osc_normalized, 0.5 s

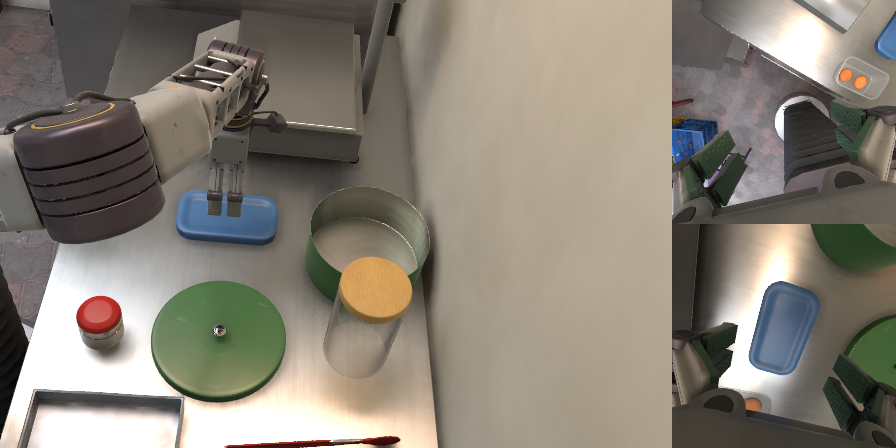R 509 -349 97, -2 0 -100, -69 -72 1, 112. L 423 72 310, -1 0 -100, 0 -100 0, 112. Camera -3 -928 966, 53 36 -77, 70 -70 15

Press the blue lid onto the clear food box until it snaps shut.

[0.025, 0.008, -0.069, 0.000, 0.002, -0.030, -1.00, -0.001, 0.002, 0.000, 0.000, 0.000, 0.000, -1.00]
